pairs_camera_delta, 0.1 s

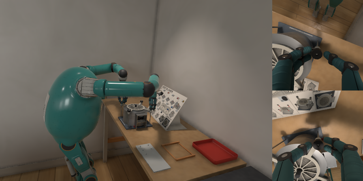R 119 133 1316, -7 96 26, 19 27 -95, 29, tips 0 -24 145, 12 23 146, -12 23 147. L -122 90 1409, -7 97 25, -64 -23 73, 30, tips 0 24 145, 12 -23 146, -12 -23 147. Base. Camera 615, 8 -96 -25

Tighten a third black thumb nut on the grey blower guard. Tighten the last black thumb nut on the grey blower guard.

R: position x=+0 y=+0 z=+0 rotation rx=+0.0 ry=-0.1 rz=+0.0 grip=+3 thumb thumb_x=+0 thumb_y=-2 thumb_z=+0 index index_x=+0 index_y=+1 index_z=+1 middle middle_x=+0 middle_y=+1 middle_z=+0 | L: position x=+0 y=+0 z=+0 grip=+3 thumb thumb_x=+0 thumb_y=+2 thumb_z=+1 index index_x=+0 index_y=-1 index_z=+0 middle middle_x=+0 middle_y=-2 middle_z=+0
